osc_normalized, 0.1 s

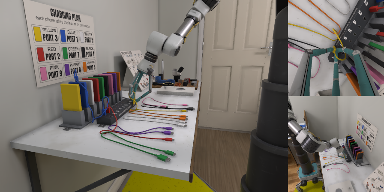R 536 -263 44, 40 5 -91, 91 -2 40, 3, tips 0 -16 199, 5 0 200, -3 2 201. Base. Camera 214 562 286, 30 -92 -25, -95 -30 -2

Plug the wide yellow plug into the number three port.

[-0.013, 0.001, 0.000, 0.000, 0.000, 0.000, 0.86, 0.000, 0.008, -0.007, -0.006, -0.006, -0.006, 0.007, -0.006, -0.007, 0.000, 0.000, 0.000]
